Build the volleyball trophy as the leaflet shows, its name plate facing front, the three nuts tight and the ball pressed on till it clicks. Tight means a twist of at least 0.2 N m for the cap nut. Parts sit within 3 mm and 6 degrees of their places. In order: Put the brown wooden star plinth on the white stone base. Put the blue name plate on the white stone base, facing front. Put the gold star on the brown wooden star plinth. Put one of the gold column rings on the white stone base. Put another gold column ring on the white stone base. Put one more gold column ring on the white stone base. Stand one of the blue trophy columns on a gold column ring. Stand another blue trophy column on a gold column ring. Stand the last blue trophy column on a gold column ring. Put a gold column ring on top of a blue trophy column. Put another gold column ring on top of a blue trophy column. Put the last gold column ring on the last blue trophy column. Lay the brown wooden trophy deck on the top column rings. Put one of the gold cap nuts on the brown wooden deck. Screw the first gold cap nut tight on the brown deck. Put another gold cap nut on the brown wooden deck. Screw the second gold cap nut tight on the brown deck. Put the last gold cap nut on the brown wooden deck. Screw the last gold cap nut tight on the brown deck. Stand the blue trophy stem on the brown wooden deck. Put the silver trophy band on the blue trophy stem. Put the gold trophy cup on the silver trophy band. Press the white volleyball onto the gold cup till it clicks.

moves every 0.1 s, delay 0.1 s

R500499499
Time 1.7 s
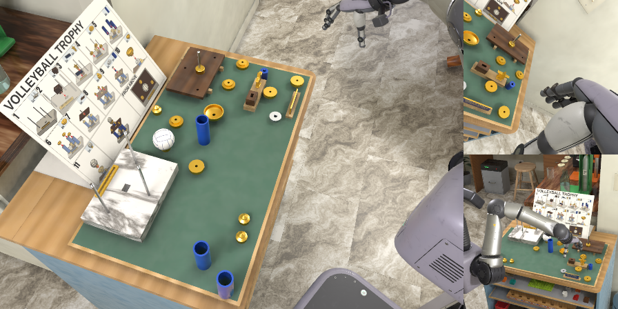C556 R565648440500600500427500568081t513490603i518589604m503589605r489590602e580576357

B502500505
B508500517
B517499533
B524499549
B530499561
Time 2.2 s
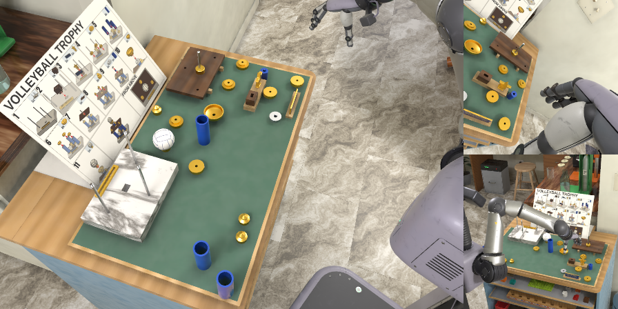C556 R554647439499600500422499563081t513490603i518589604m503589605r489590602e576576359

B534500569
B535500571
B533500569
B530500562
B525499551
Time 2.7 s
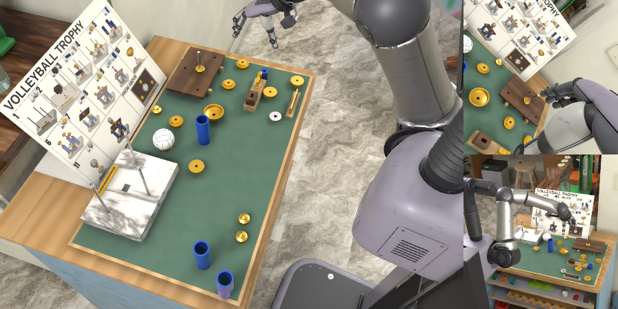C556 R505648434500600500409500540081t513490603i518589604m503589605r489590602e547576361

B518499537
B509500520
hold
hold
hold
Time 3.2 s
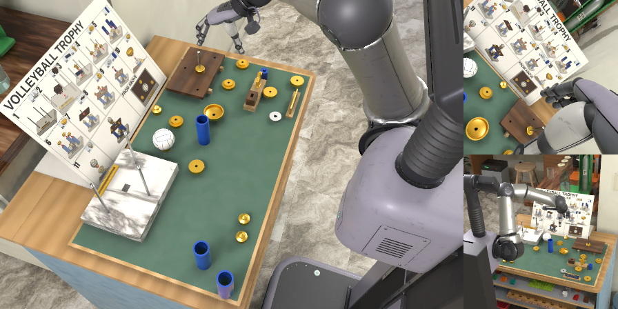C556 R494647430500600500406500534081t513490603i518589604m503589605r489590602e540576361

hold
hold
hold
hold
hold
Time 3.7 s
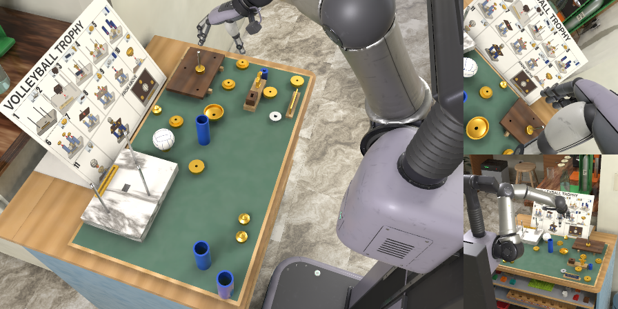C556 R494647430500600500406500534081t513490603i518589604m503589605r489590602e540576361

Rr500498500
Ri501500500m501500500r500479500
Ri502500500r501454487
Rm502500500r502450465
Rr502467454
Rr501489469
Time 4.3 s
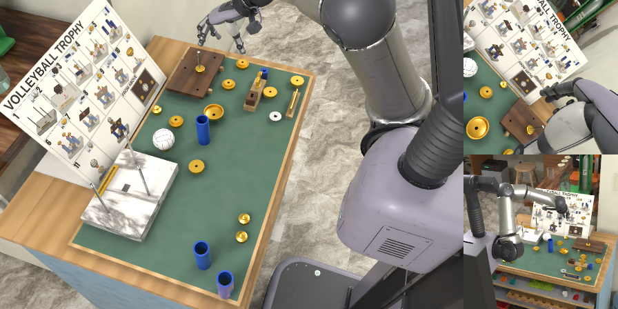C556 R494647430500600500406500534081t513490603i520589604m505589605r491538580e540576361

Rr501498486
Rr500500496
hold
R500500500
R499501503501501502500
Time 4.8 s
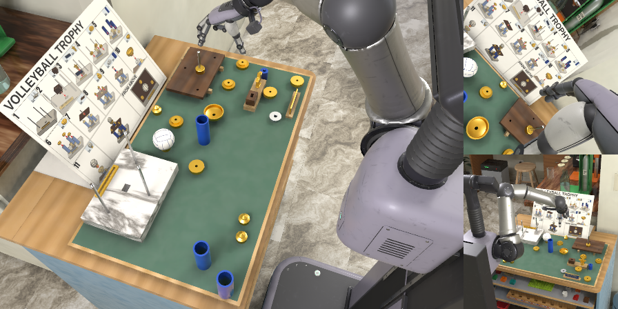C556 R494647431500600500406500534081t513489603i520589604m505589605r491534556e540576361

R498502508503501505500
R498504513504503507500
R499506518506504508500
R501509523507507509500
R505513528508509509500
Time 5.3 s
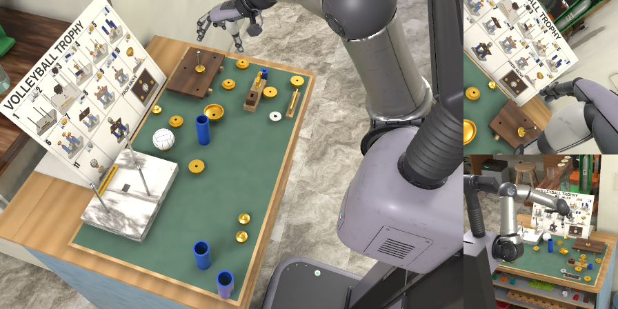C556 R493649436492600505408490537081t513489603i520589604m505589605r491534556e541575364

R512517532508512507500e506498526
R520523534508516504500e507498530
R529530534507519499500e509499532
R539538529504521494500e510500534
R544540524502521489500e512502534
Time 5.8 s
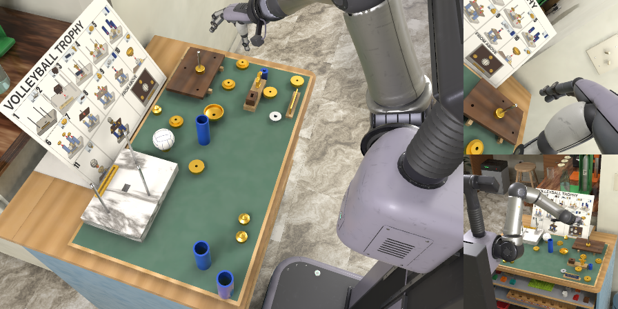C556 R500659451488597519419479554081t513489603i520589604m505589605r491534556e543574376

R543533522502519486500e513502531
R537523520501514484500e513502526
R532516515499509483500e513502522
R527514508495505483500
R523516499490502484500e513502520
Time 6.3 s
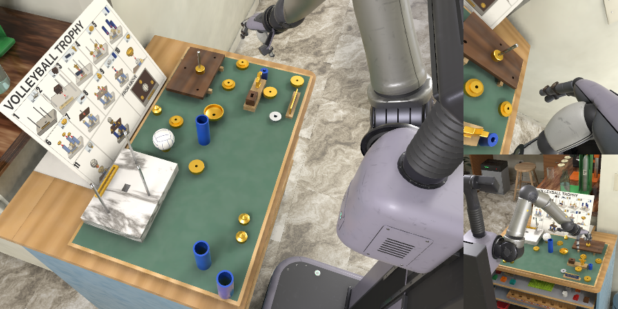C556 R518672460513597519430495572081t513489603i520589604m505589605r491534556e549575389

R518517491485499487500e513503520
R511517483481495490500
R503514478479491495500e514505519
R497510477479489499500e513505517
R491505477481487504500e511505515
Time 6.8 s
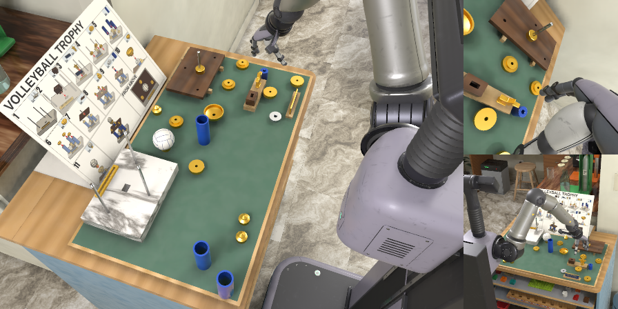C556 R524679453528596494427526563081t513489603i520589604m505589605r491534556e556577399

R487501479483486507500e511505514
R484498481485486509500e511505513
R484496484487487511500e509505512
R484495486490488511500e508504511
R486494489493490511500e507503509
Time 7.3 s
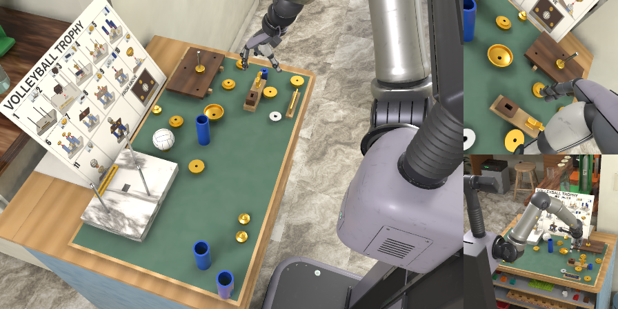C556 R518679445519596477413527541081t513489603i520589604m505589605r491534556e561579405

R488494492495492509500
R492495495496495506500e504503505
R495497497498497504500
hold
hold
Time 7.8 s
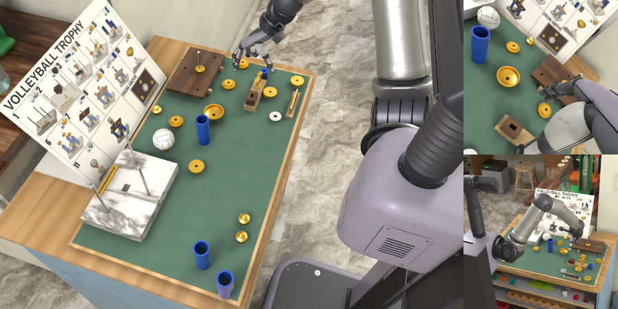C556 R514677443512596474408520533081t513489603i520589604m505589605r491534556e563580407

hold
hold
hold
R500499498
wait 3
R500502499t500503501i500495501m500497500
R500505499t500511501i500486501m500488500
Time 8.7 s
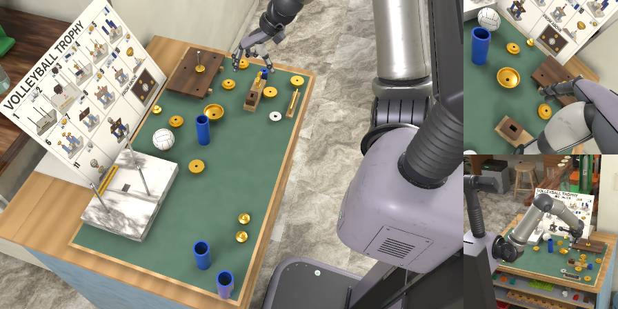C556 R514677443512596474408520533081t513489603i520589604m505589605r491534556e563580407

R499510499t500511501i500486501m500488500
R499515500t500512500i500489500m500488500
R498521500t500510500i500489500m500488500
R498527501t500512500i500496500m500489500
R499531501t500506500i500496500m500495500
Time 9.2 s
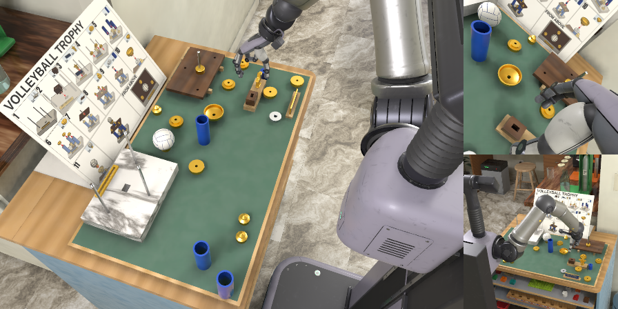C556 R513684443512596474408520533052t513506605i520569606m505571605r491534556e562584412

R500533501t500504500i500497500m500496500
R500532500t500503500i500497500r500500499
R500530499t501515498i500492499m500492498r500500498
R500525499t500504500i500497500m500498500r500500499
R500519499t500498500i500501500m500501500
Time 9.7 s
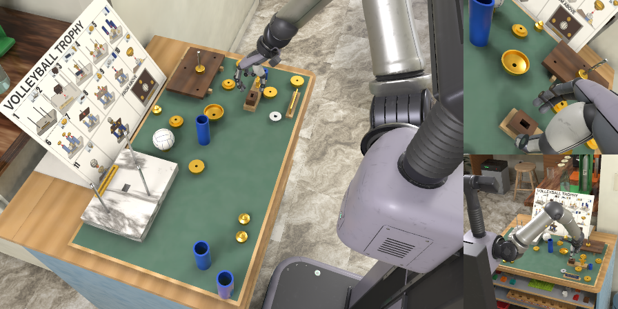C556 R513697443512596473408521533037t513515604i520565605m505565605r491534555e563591419

R500513499r500500501
R500509499
hold
hold
hold
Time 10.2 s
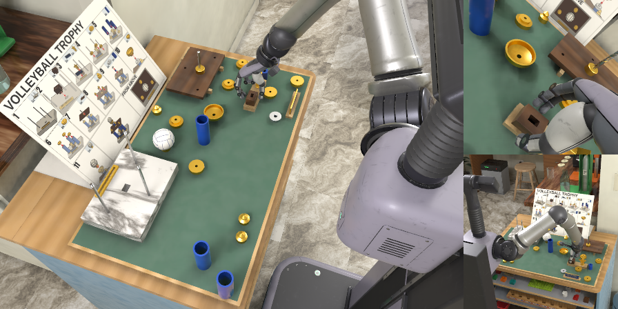C556 R513703443512596474408520533040t513513604i520566605m505565605r491534555e563596423

hold
R501501499
R501502500
R501502500
hold
R500500499
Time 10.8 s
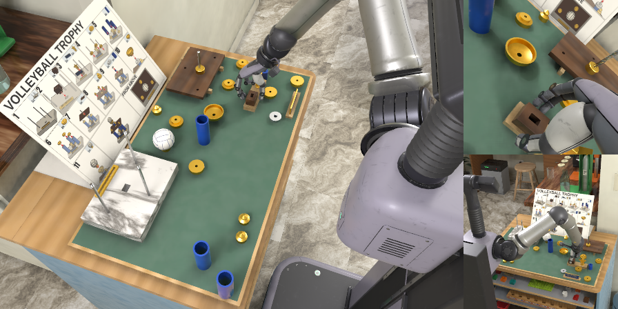C556 R513704444512596474408520533040t513513604i520566605m505565605r491534555e563597423

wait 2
Rt500506500i500495500m500495500
hold
Ri500495500
Rt500504500i500495500m500495500
Rt500504500i500495500
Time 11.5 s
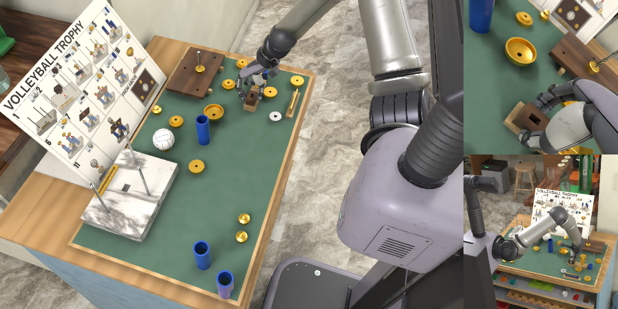C556 R513704444512596474408520533029t513519604i520560605m505560605r491534555e563597424

Rt500504500i500495500m500495500
Rt500499500i500494500m500495500
Rt500504499i500498499m500499499
Rt501511497i499496498m500497498r500500498
Rt501518495i499494497m500495497
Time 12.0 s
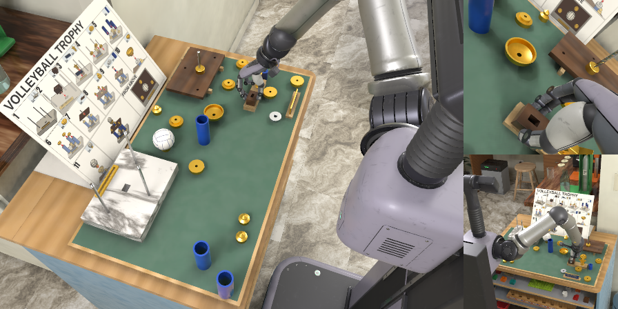C556 R513704444512596474408520533024t513520604i520556605m505557605r491534555e563597424

Rt501518495i499492498m499493498r500500497
Rt501516496
Rr500500498
Ri499491498m500492497r500500498
Rr500500498
hold
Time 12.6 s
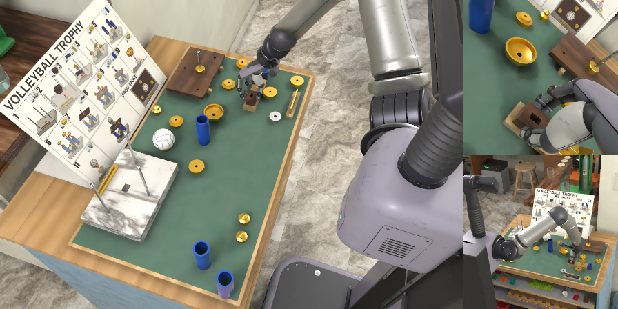C556 R513704444512596474408520533022t513522604i520556605m505557605r491534551e563597424

R500497499r500500498
R501494499
R501487499
R500480498r500501498e495484487
R500471498
R500463498
